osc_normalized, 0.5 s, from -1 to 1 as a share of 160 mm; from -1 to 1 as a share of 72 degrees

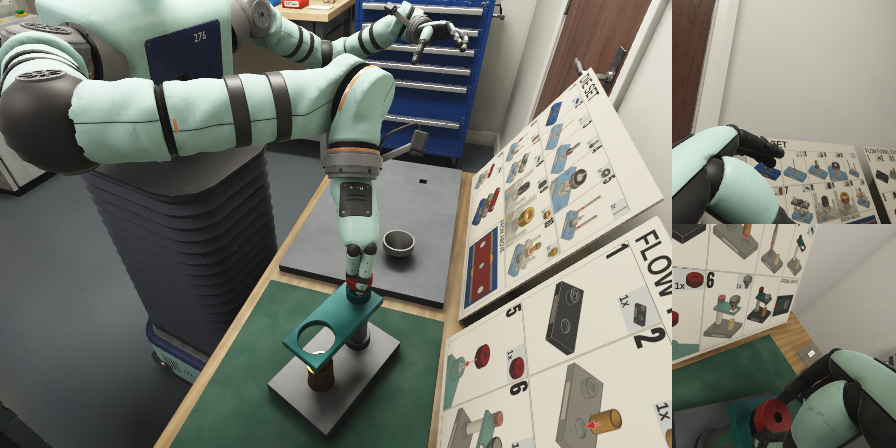R 612 -261 152, 0 0 -100, 42 -91 0, 16, tips 13 20 104, 13 59 106, 5 38 53. L 520 300 251, 25 -89 -39, -90 -7 -42, 81, tips 13 10 103, 18 -89 104, 3 -89 105. Camera 741 -554 492, -37 68 -63, 88 47 -1

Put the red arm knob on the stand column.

[-0.005, -0.001, -0.003, 0.009, 0.001, 0.788, 0.42, 0.003, -0.044, 0.002, 0.003, 0.049, 0.002, 0.000, 0.000, 0.000, -0.003, -0.005, 0.003, 0.000, 0.000, 0.000, -1.00, 0.000, 0.000, 0.000, 0.000, 0.000, 0.000, 0.000, 0.000, 0.000]
